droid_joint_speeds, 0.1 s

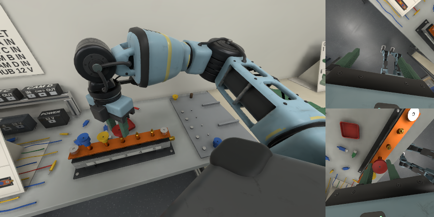R joints 129 32 -87 106 -79 96 -37, 467 -115 147, 0 0 -100, -93 -38 0, 37. L joints 149 58 -82 112 119 -113 61, 399 290 291, 0 0 -100, 0 -100 0, 110. Torso joints 380. Base. Head -40 40. Camera 189 -55 442, 59 -49 -64, -64 -77 0

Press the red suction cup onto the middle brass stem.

[-0.06, 0.02, -0.03, 0.04, -0.06, -0.05, 0.00, 0.73, 0.00, 0.00, 0.00, 0.00, 0.00, 0.00, 0.00, 0.00, 0.000, 0.000, 0.000, 0.00, 0.00, 0.00]
